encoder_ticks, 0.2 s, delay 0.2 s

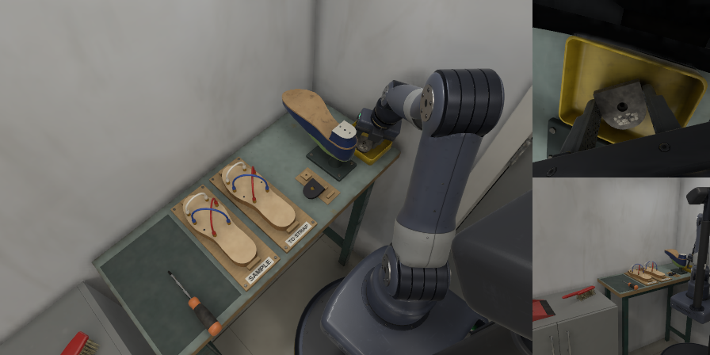R joints 48 27 100 17 43 1, 382 -289 25, 27 0 -96, -84 -49 -24, 49. Torso joints 427. Base. Camera 56 363 884, 43 -35 -83, -70 -71 -7
2592,2359,3190,2244,2532,2060,49,427,0,0,2048

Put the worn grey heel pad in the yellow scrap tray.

2593,2359,3191,2244,2532,2059,64,427,0,0,2048
